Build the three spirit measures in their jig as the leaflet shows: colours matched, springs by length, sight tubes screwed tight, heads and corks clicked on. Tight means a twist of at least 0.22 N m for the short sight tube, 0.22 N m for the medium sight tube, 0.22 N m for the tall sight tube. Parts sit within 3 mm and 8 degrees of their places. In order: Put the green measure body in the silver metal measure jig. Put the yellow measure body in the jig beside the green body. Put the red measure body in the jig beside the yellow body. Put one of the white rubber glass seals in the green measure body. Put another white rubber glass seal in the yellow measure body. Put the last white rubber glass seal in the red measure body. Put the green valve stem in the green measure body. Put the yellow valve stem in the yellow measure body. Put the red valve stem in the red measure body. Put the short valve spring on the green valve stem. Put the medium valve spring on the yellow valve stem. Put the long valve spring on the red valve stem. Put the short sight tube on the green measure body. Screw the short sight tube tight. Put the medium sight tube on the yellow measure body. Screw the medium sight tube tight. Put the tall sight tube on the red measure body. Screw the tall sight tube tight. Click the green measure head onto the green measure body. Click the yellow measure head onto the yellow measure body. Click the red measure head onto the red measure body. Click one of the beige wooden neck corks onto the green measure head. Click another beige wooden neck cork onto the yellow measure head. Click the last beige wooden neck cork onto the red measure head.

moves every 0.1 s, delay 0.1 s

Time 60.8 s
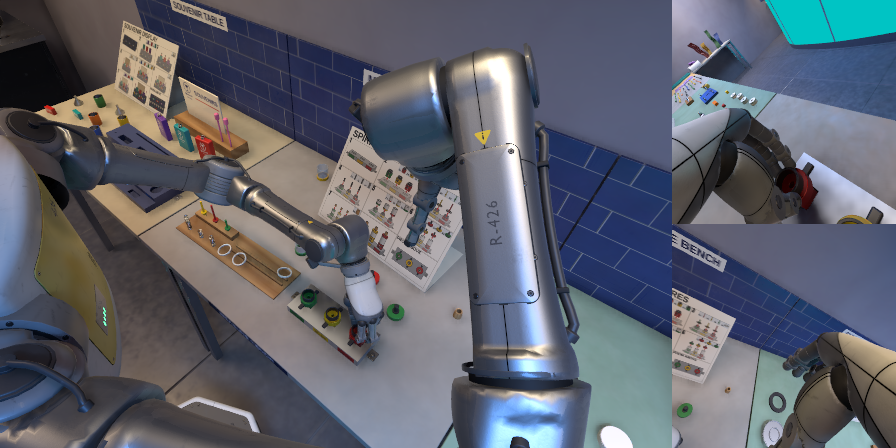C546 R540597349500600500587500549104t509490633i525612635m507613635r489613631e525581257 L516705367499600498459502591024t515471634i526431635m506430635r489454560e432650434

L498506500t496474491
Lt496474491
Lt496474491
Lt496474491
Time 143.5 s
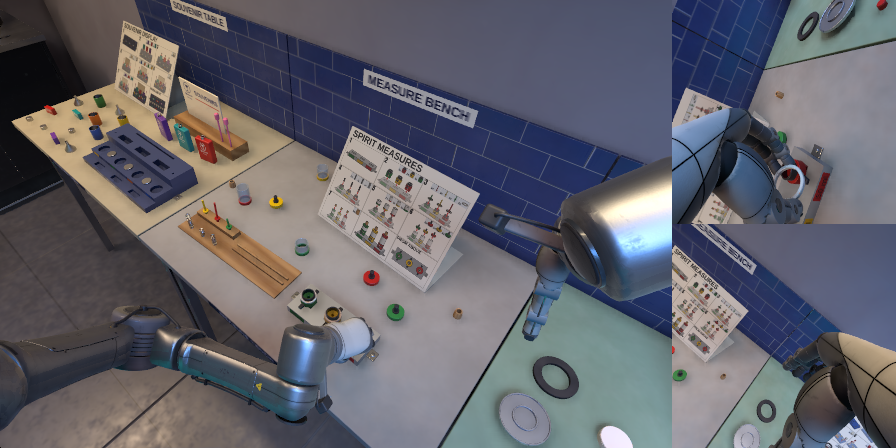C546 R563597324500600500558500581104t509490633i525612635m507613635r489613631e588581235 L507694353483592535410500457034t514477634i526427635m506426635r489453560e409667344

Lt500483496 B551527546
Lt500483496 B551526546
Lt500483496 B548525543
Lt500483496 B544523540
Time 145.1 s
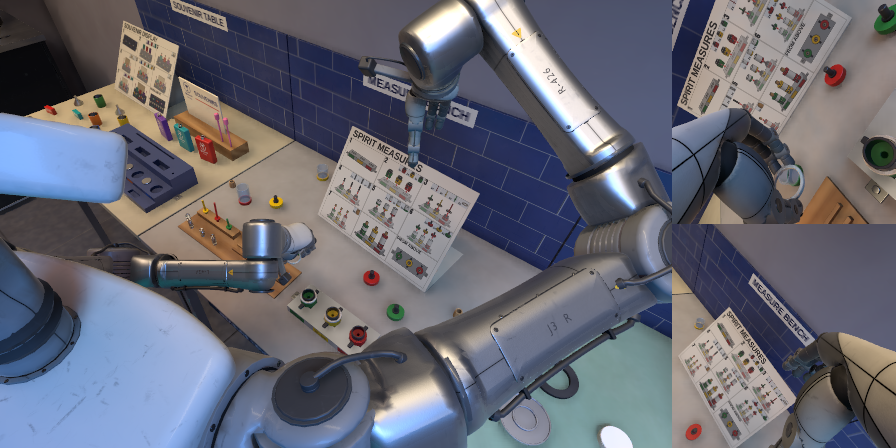C546 R538597399500600500536500593104t509490633i525612635m507613635r489613631e585581318 L477694413475592530423500436034t514477634i526427635m506426635r489453560e384668379

Lt499483496
Lt499483496
L499499499t499483496
L501492497t499483496
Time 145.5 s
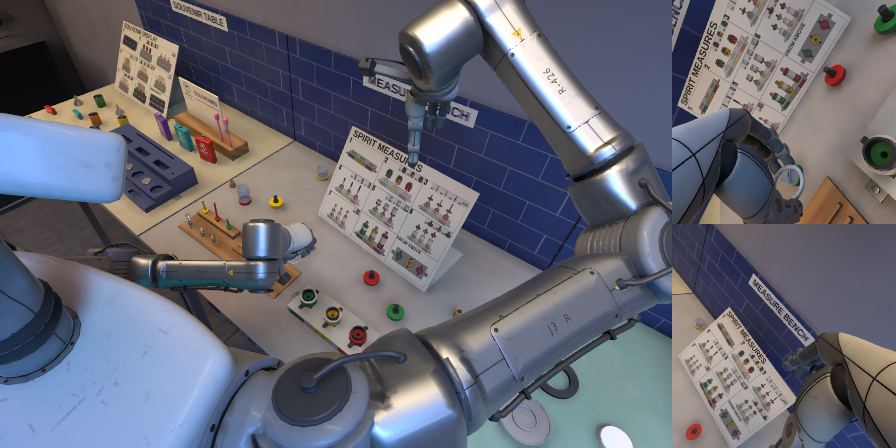C546 R538597398500600500536500593104t509490633i525612635m507613635r489613631e585581318 L477694412475592530423500436034t514477634i526427635m506426635r489453560e384668379

L504483494499501499500t499483496
L514484483496503497500t499483496
L523491472493505496500t499483496
L530498464491506495500t499483496
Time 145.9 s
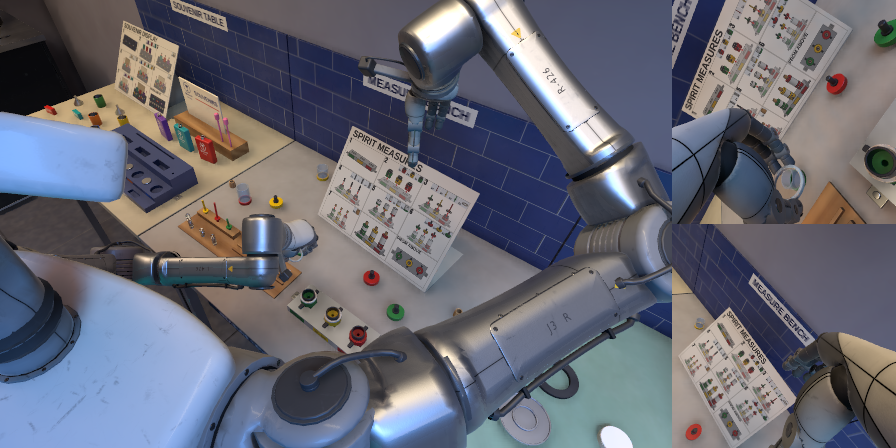C546 R538597399500600500536500593104t509490633i525612635m507613635r489613631e585581318 L479689409477593528422500437034t514477634i526427635m506426635r489453560e387667380

L532502462491506494500t499483496i499510498e522506491
L533504461490507494500t499483496
L532504462490507494500t499483496
L532505462490507494500t498483496
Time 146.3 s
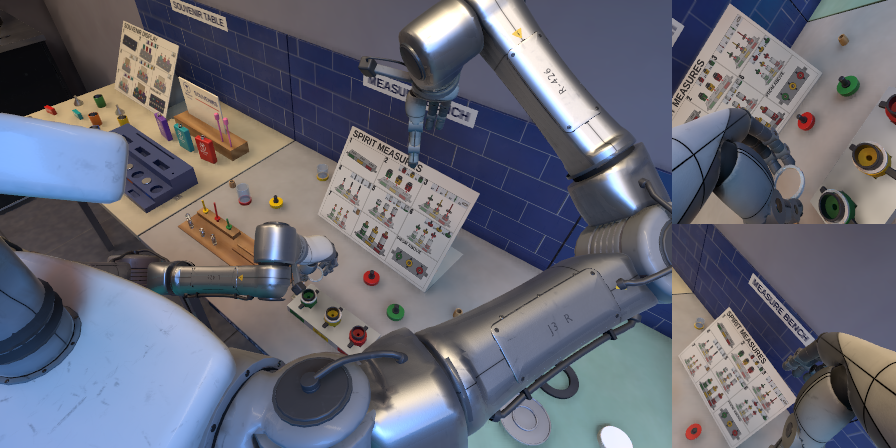C546 R538597398500600500536500593104t509490633i525612635m507613635r489613631e585581318 L493690394486597518417498445034t514477634i526427636m506426635r489453560e396670376

L532505462491506493500t498483496
L533504461491506493500t498483496
L532504462491507493500t498483496
L527511468492506494500t498483496
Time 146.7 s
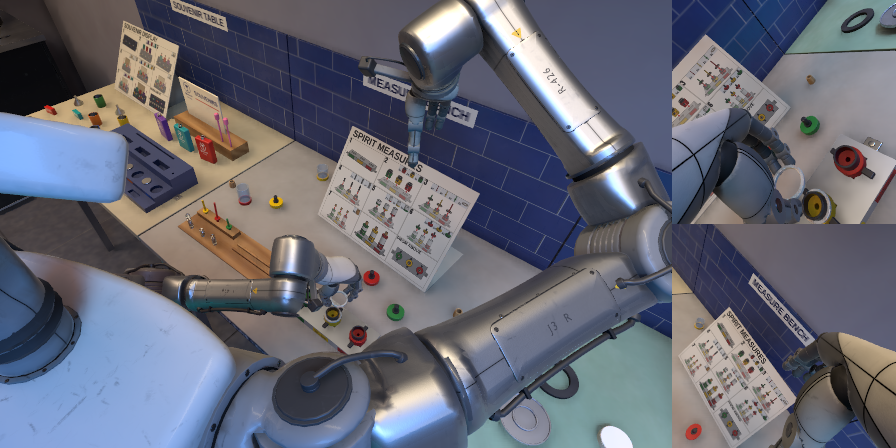C546 R538597398500600500536500593104t509490633i525612635m507613635r489613631e585581318 L507692377495600505412498453034t514477634i526427636m506426635r489453560e405673369

L519520476494504496500t498483496
L510524486496502497500t498483496
L503522495t498483496
L499515500t498483496e495502500
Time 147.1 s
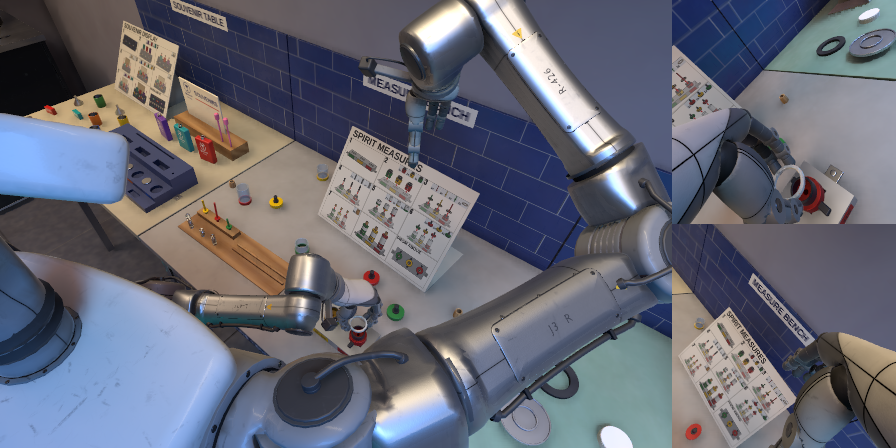C546 R538597398500600500536500593104t509490633i525612635m507613635r489613631e585581318 L517699367500600496409499459034t514477634i526427636m506426635r489453560e409676363

Lt498483496
L498500500t498483496
Lt498483496
Lt498483496
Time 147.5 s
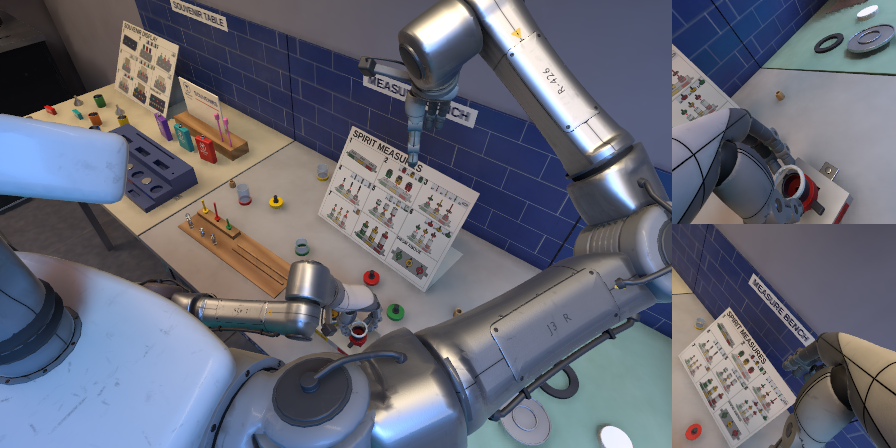C546 R538597398500600500536500593104t509490633i525612635m507613635r489613631e585581318 L517703367501600496409499459034t514477634i526427636m506426635r489453560e408677363

L499499498502500501500t498483496
L499500497505500501500t498483496
L499501496508500503500t498483496
L499502496510500504500t498483496m501506498
L500502497508500503500t498483496
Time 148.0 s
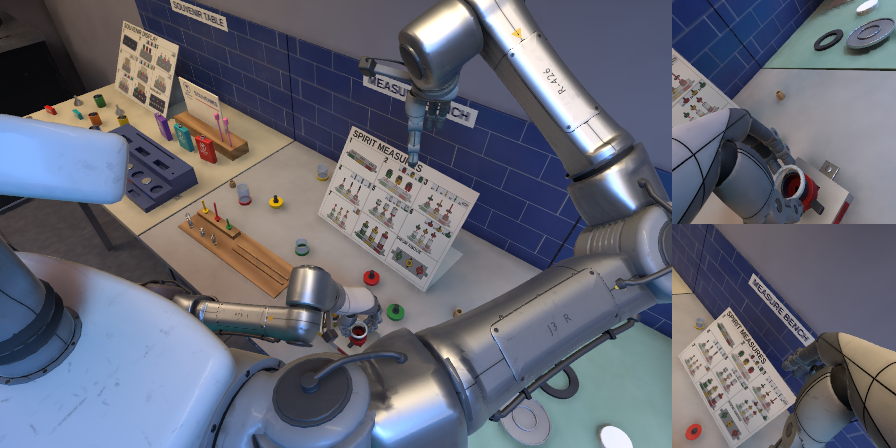C546 R538597398500600500536500593104t509490633i525612635m507613635r489613631e585581318 L517704366499600502409500459034t514477634i526427636m506426635r489453560e409677362

L500504498t498483496
L498503501t498483496
L497501502t498483496
L497500503496500499500t498483496
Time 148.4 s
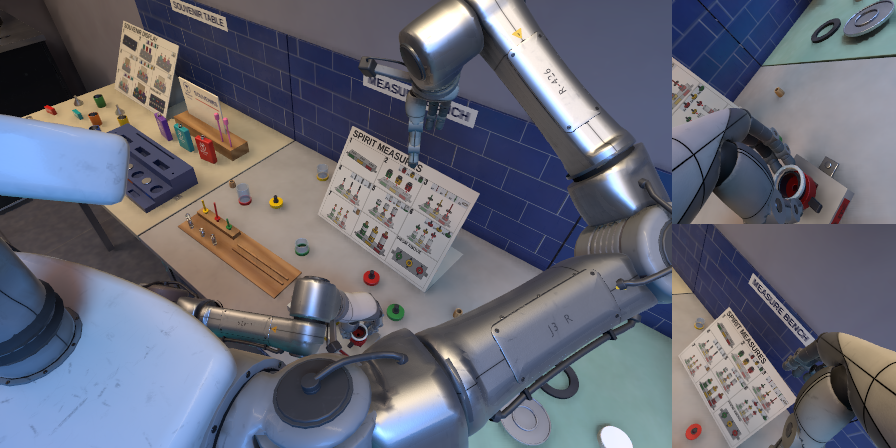C546 R538597398500600500536500593104t509490633i525612635m507613635r489613631e585581318 L517705366496600509409500459034t514477634i526427636m508426635r489453560e410677362

L498501502492500497500t498483496
L498502501490500495500t498483496
L498501501489500494500t498483496
L498500501492500496500t498483496
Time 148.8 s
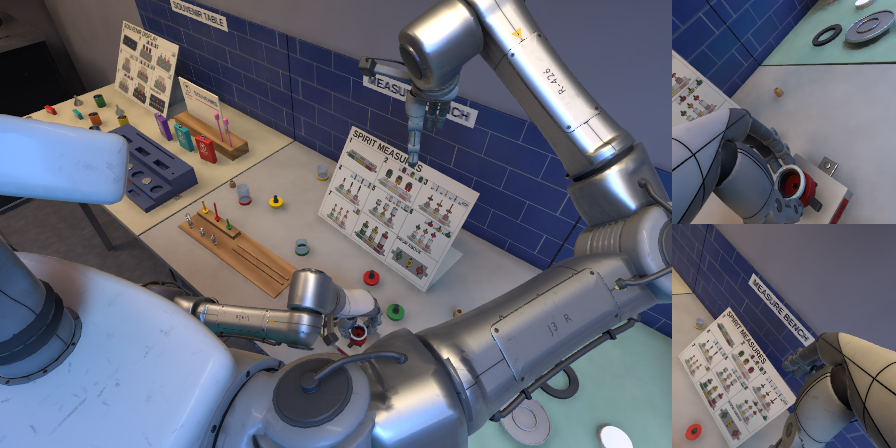C546 R538597398500600500536500593104t509490633i525612635m507613635r489613631e585581318 L516706366500600500409500459034t514477634i526427636m508426635r489453560e408677362

Lt499483496
Lt499483496
Lt499483496
Lt499483496
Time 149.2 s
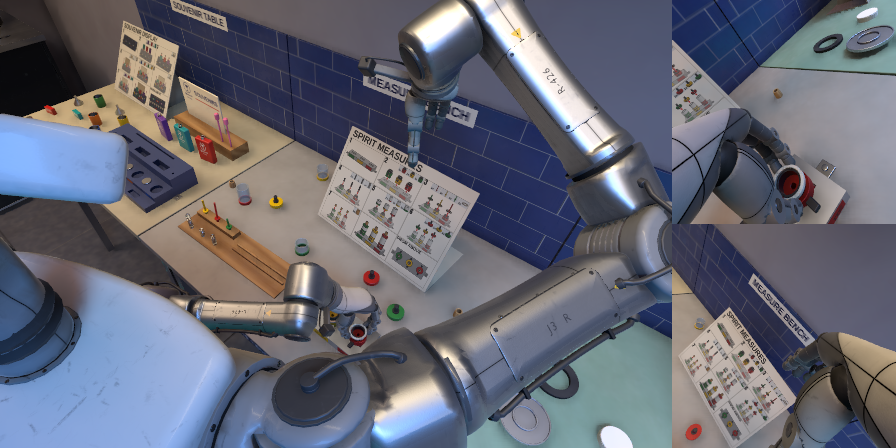C546 R538597398500600500536500593104t509490633i525612635m507613635r489613631e585581318 L516706367503600493409500459034t514477634i526427636m508426635r489453560e406678362

L499503499t499483496
L498507499t499483496
L498507499t499483496
Lt499483496
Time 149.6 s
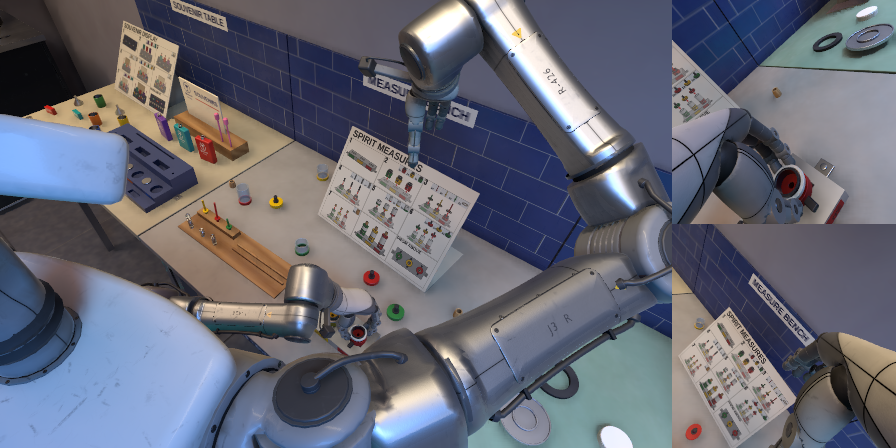C546 R538597398500600500536500593104t509490633i525612635m507613635r489613631e585581318 L516708366503600493409500459034t514477634i526427636m508426635r489453560e406678361

Lt499483496
Lt499483496i498511497
Lt499486497i498509498m499505499
Lt500494499i499504499m500502499
Lt500501500i500499500m501500500
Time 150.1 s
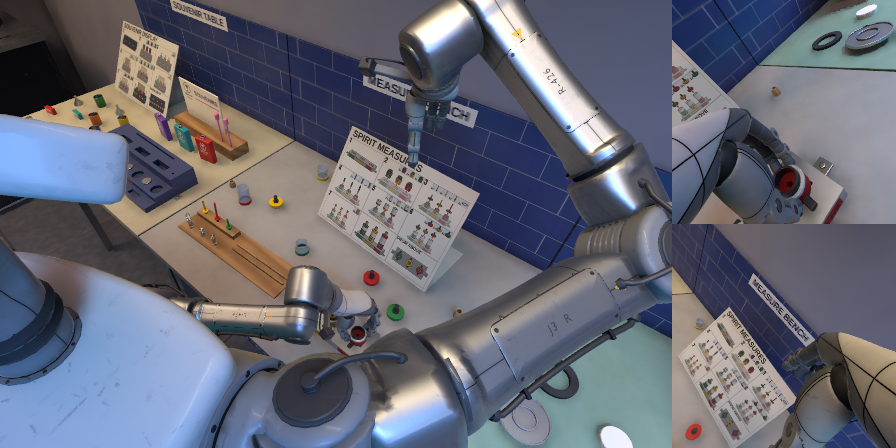C546 R538597398500600500536500593104t509490633i525612635m507613635r489613631e585581318 L516709366503600493409500459034t514477634i526426636m507425635r489453560e405678361

Lm501499500
Li500499500m500499500
Lt500501500
Lt500502500i500498500m500498500
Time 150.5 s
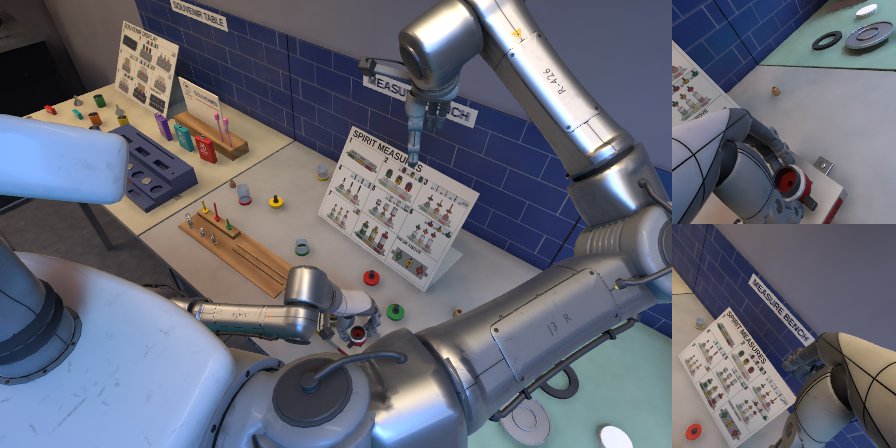C546 R538597398500600500536500593104t509490633i525612635m507613635r489613631e585581318 L516709366503600493409500459038t514479634i526424636m508424635r489453560e405678361

Lt499506500i500493500m500493500r500501502
Lt499508500i500489500m499488501r500501505
Li499490499m499489500r500501506
Lt500503500m499495500r500501506
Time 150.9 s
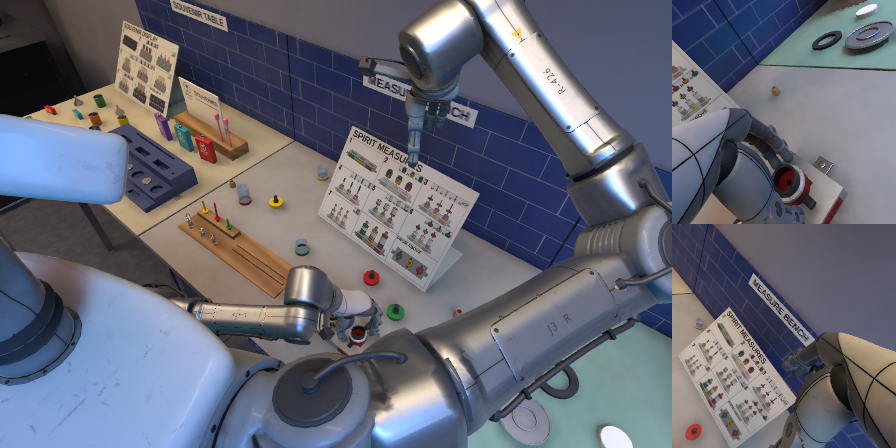C546 R538597398500600500536500593104t509490633i525612635m507613635r489613631e585581318 L516709366503600493409500459054t513485634i526416636m507415635r489454564e405678361

Lt500499500r500501505
L499498499t500499500r500502504
L499491499
L499481500
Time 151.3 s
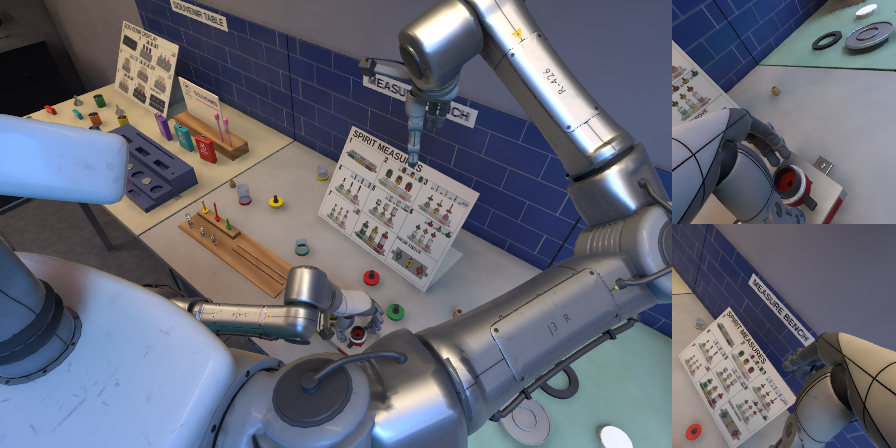C546 R538597398500600500536500593104t509490633i525612635m507613635r489613631e585581318 L516708366503600493409500459058t513486634i525412635m507412635r489456570e405678361

L499476500
L499477499
L499484499
hold
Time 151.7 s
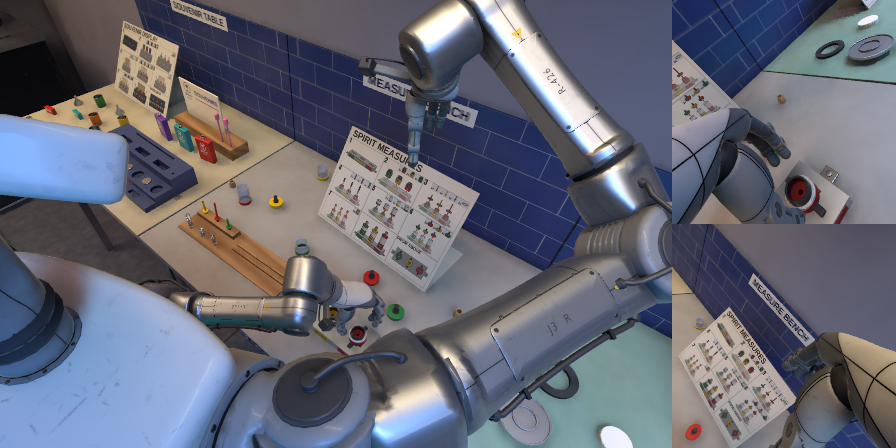C546 R538597398500600500536500593104t509490633i525612635m507613635r489613631e585581318 L516700366503600493409500459058t513486634i525412635m507412635r489457571e407677363

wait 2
Li500500501m500501500
Lt499504501i498495502m500509497
Lt498513501i496486501m499524484
Lt497519500i494482499m499538460
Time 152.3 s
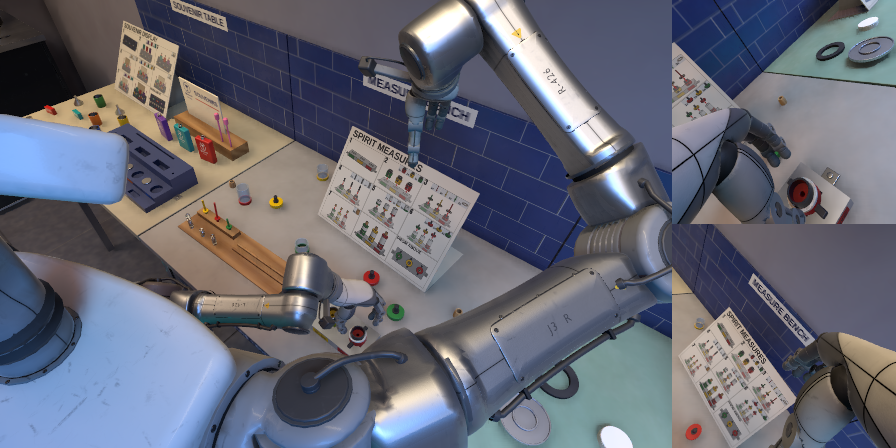C546 R538597398500600500536500593104t509490633i525612635m507613635r489613631e585581318 L516699366503600493409500459058t512487634i525410636m507415634r489457571e408677363

Lt497518498i493483498m500529454
Lt498511498i495490498m501513467
Lm501501487
Lm501500495
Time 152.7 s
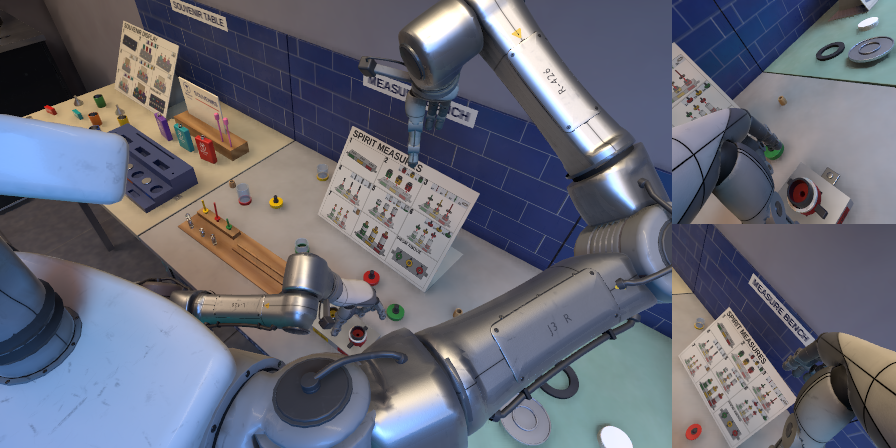C546 R538597398500600500536500593104t509490633i525612635m507613635r489613631e585581318 L516699366503600493409500459071t509508633i517388634m506453585r489457571e408677363

hold
L496498502t501495501i500503501
L488497510t502491501i500506501
L478496520501499500500t502489501i500509501e480496512
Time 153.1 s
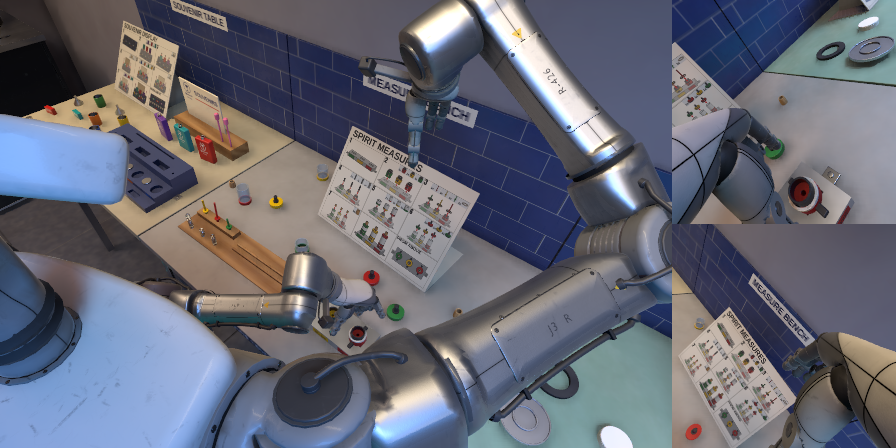C546 R538597398500600500536500593104t509490633i525612635m507613635r489613631e585581318 L516699367503600493409500459069t509507634i517390635m507453581r489457571e408676363

L467495529501497500500t502490500i500509500e471495516
L461493535501497500500t502490500i500509500
L458493538501497501500t502491500i500510500
L459492539501497501500t502490500i500510500
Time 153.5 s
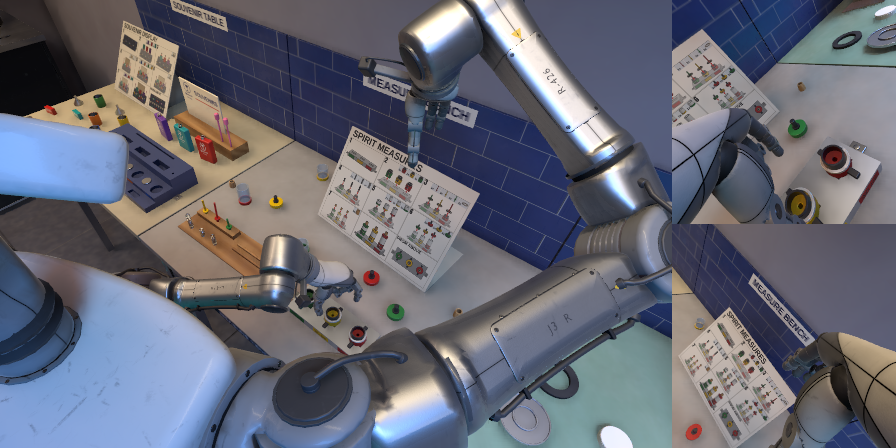C546 R538597399500600500536500593104t509490633i525612635m507613635r489613631e585581318 L503697380504600494410501456049t511493634i517402636m507453580r489457571e396675369

L458492539500497501500t502490500i500510500
L458492538500496501500t502491500i500510500
L458493538501496501500t501491500i499511500
L458493539501497501500t501492500i499511500
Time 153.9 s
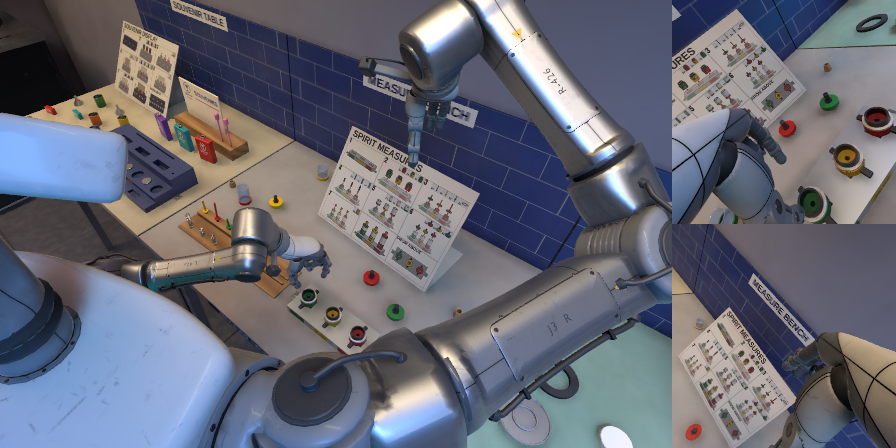C546 R538597398500600500536500593104t509490633i525612635m507613635r489613631e585581318 L486694396503600495413500451030t513481634i517416636m507453580r489457571e381671374

L458492539501497501500t501493500i500511500
L458492539501497501500t501493500i500506500
L458493539501497501500t500498500i500506500
L459493539501496500500t500497500
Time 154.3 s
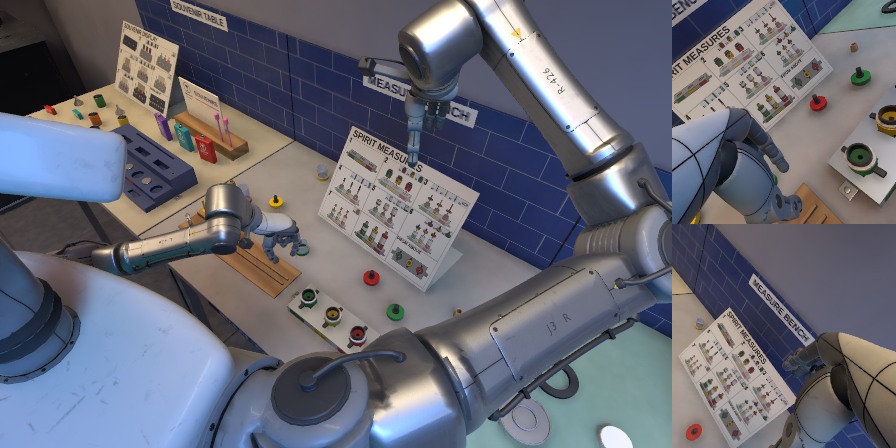C546 R538597398500600500536500593104t509490633i525612635m507613635r489613631e585581318 L469691413502600496415500448016t515472634i516427636m507453580r489457571e366666378

L458492539501496500500i500503499
L458492538501497501500t500493499i501507498m500500498r500500499
L458492538501497501500t500498500i500500499m499500500r500500501
L459493539501496501500t500498499i500501500r500500501
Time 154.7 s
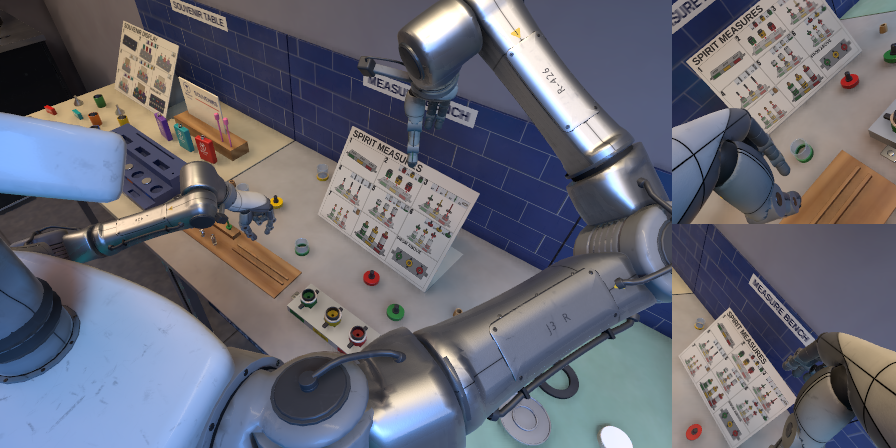C546 R538597398500600500536500593104t509490633i525612635m507613635r489613631e585581318 L452688429501600498417500444008t516468634i517434634m507453579r489457570e354658381

L459493538501496501500t500501500i500497501m500500501
L459492538502497501500
L459492538502497500500
L461496536501497500500
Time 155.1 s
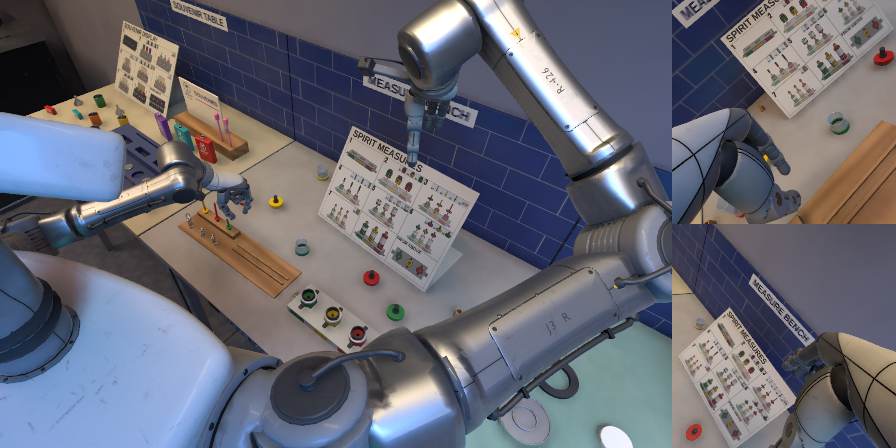C546 R538597399500600500536500593104t509490633i525612635m507613635r489613631e585581318 L436685446500600499420500440010t515468634i517431635m507453580r489457572e344650382

L467506530501497501500i499499500
L476515521501498501500
L488521511
L496519502
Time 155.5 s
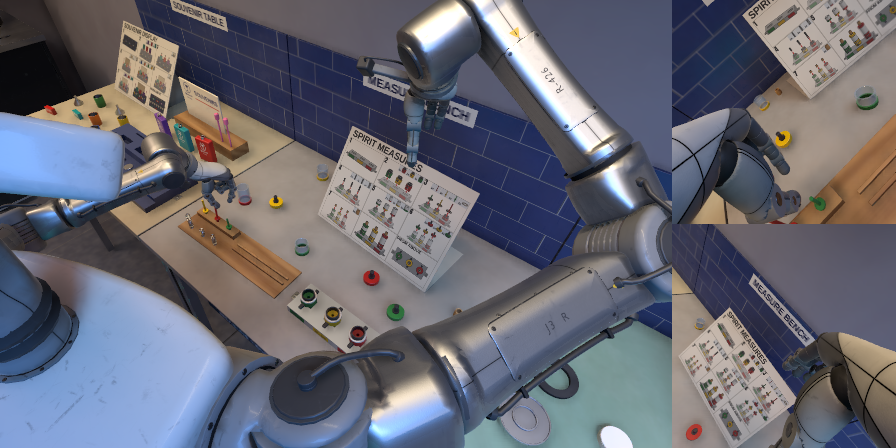C546 R538597399500600500536500593104t509490633i525612635m507613635r489613631e585581318 L423689458500600500422500437011t515469634i516430635m507453580r489457572e339646383

L500512498
hold
hold
hold
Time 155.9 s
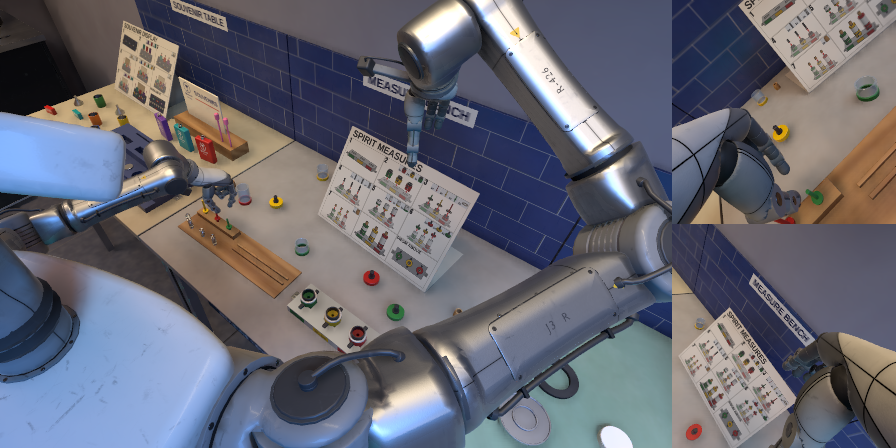C546 R538597398500600500536500593104t509490633i525612635m507613635r489613631e585581318 L423694458500600500422500437011t515469634i516430635m507453580r489457572e340648381

hold
hold
L501498499
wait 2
L500499498
hold
L500500499
L500506498
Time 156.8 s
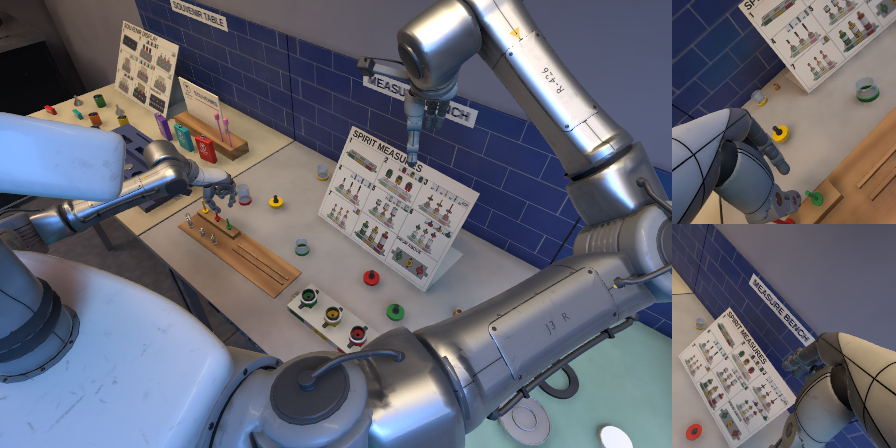C546 R538597399500600500536500593104t509490633i525612635m507613635r489613631e585581318 L423693458500600500422500437011t515469634i516430635m507453580r489457572e340648382

L501514498
L500520497
L500522498
L500520498
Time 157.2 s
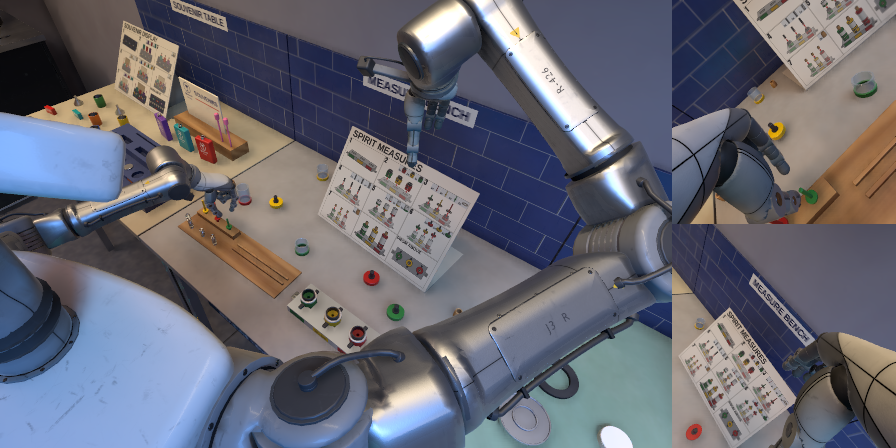C546 R538597399500600500536500593104t509490633i525612635m507613635r489613631e585581318 L424699458500600500422500437011t515469634i516430635m507453580r489457572e341650380

L500517499
L500510499
hold
hold
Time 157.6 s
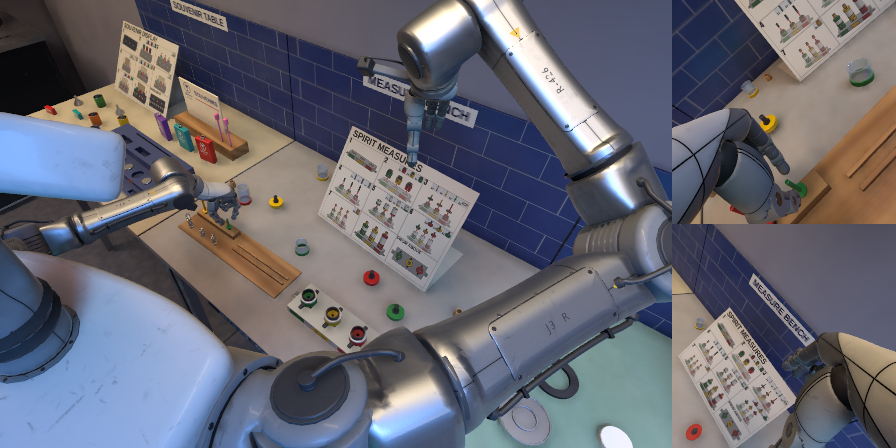C546 R538597399500600500536500593104t509490633i525612635m507613635r489613631e585581318 L424706458500600500422500437011t515469634i516430635m507453580r489457572e343653379

hold
L500499499t500498500i500502500
Lt501496500i501504500
Li501504500
Lt500497500i500505500
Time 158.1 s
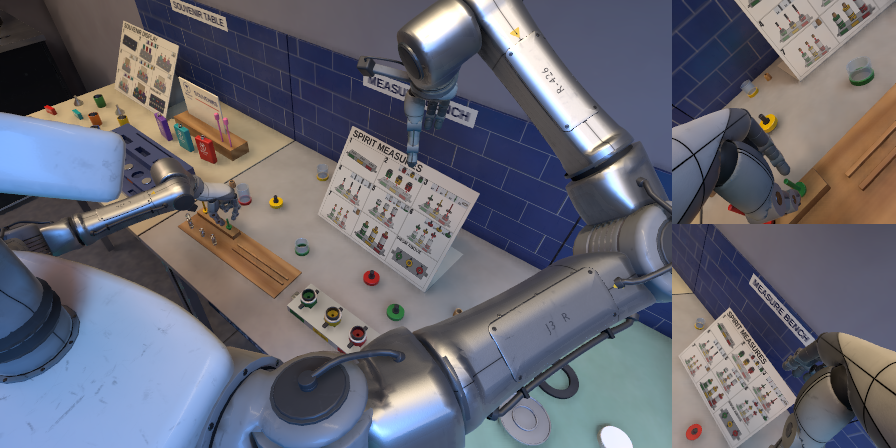C546 R538597399500600500536500593104t509490633i525612635m507613635r489613631e585581318 L424706458500600500422500437008t516467634i517432635m507453580r489457572e343653379

Lt500497500i500504500
Li500505500
Lt501497500i501505500
Lt501497500i501505500
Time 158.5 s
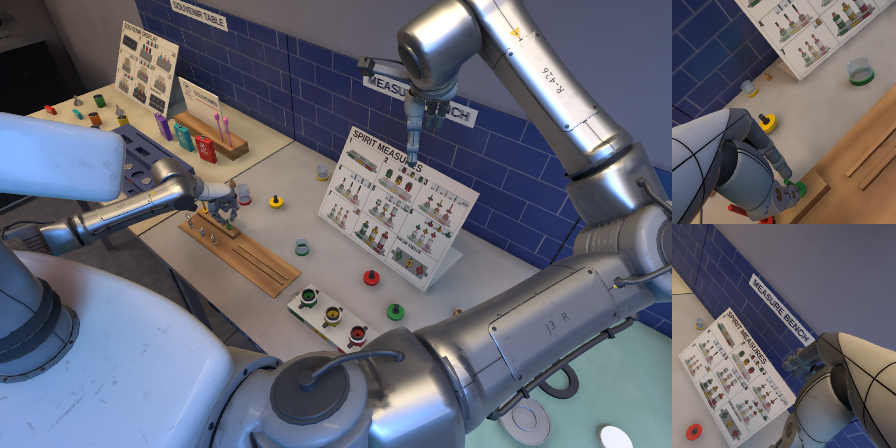C546 R538597399500600500536500593104t509490633i525612635m507613635r489613631e585581318 L424706458500600500422500437001t516463634i517438635m507453580r489457572e343653379

Lt501497500i501505500
Lt500499501
Lt500498499i500503498m500500499r500500499
Lm500500497r500500497
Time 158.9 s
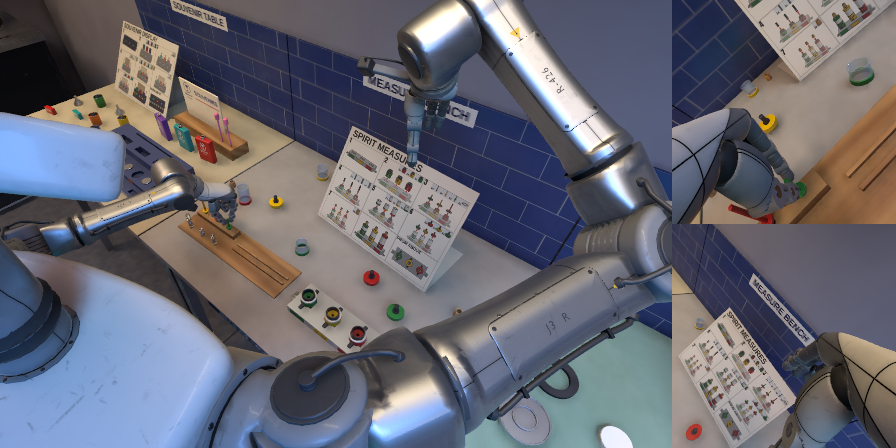C546 R538597399500600500536500593104t509490633i525612635m507613635r489613631e585581318 L424706458500600500422500437000t517461635i518442636m507453580r489457572e343653379

Lt501494499i501504499
Lm500500497r500499497
L500495499
L500486499
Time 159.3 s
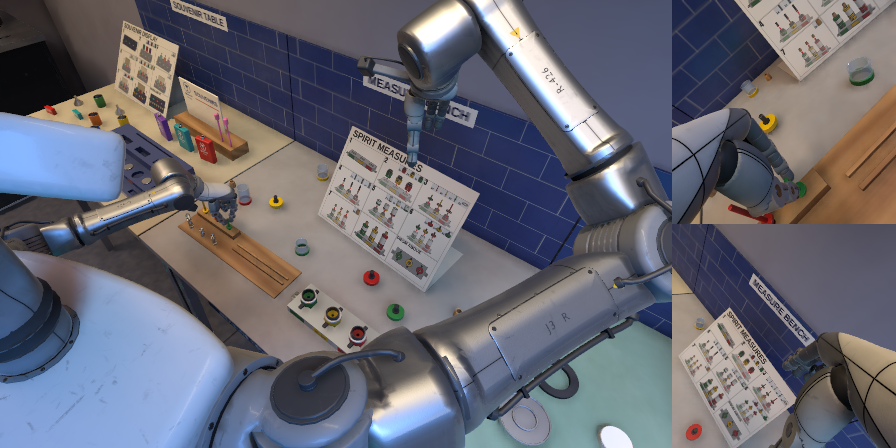C546 R538597399500600500536500593104t509490633i525612635m507613635r489613631e585581318 L424706458500600500422500437000t517460635i518442636m507453577r489457568e343653379

L500478499
L499475499
L499479499
L500488499
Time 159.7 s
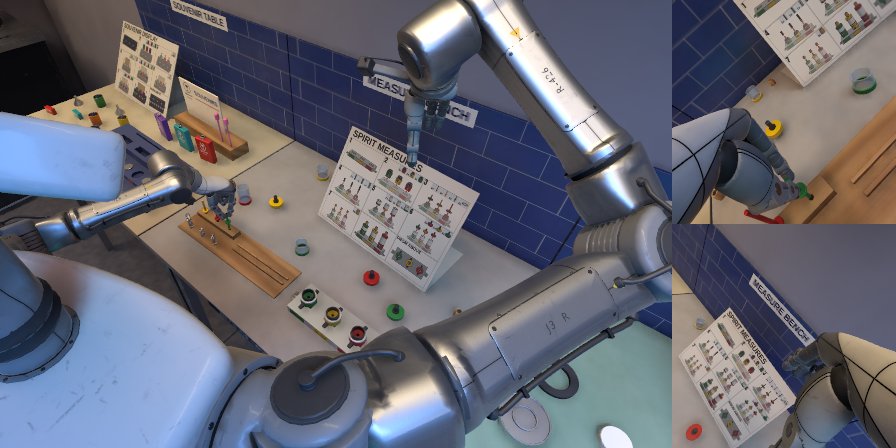C546 R538597399500600500536500593104t509490633i525612635m507613635r489613631e585581318 L424699458500600500422500437000t517460635i518442636m507453576r489456567e341650380

L500495499
hold
hold
L503489496
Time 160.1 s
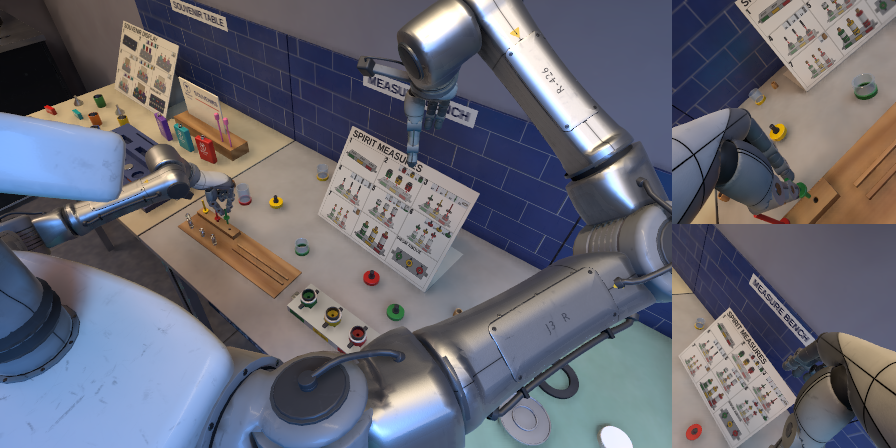C546 R538597399500600500536500593104t509490633i525612635m507613635r489613631e585581318 L424696458500600500422500437000t517460635i518442636m507453576r489456567e341649381

L507480491
L518478480
L529483469500500499500
L537487462
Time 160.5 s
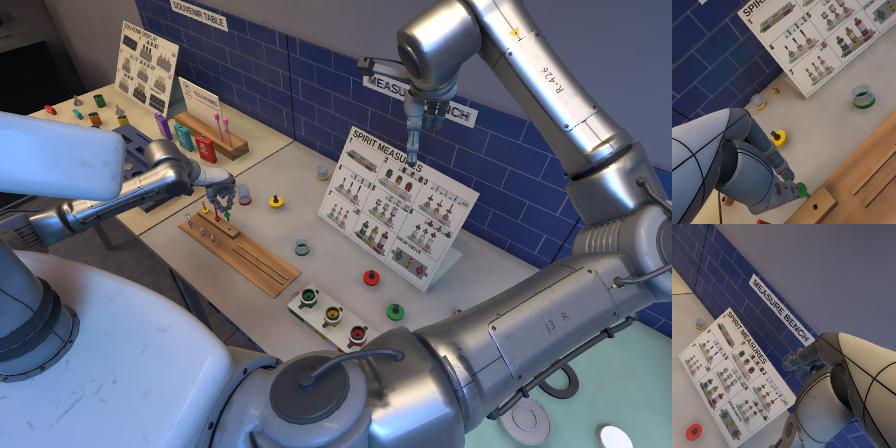C546 R538597399500600500536500593104t509490633i525612635m507613635r489613631e585581318 L427690454500600500422500437000t517460635i518442636m507453576r489456567e340648381

L539489460501500499500
L539491460501500499500
L538492460
L538492460500500499500
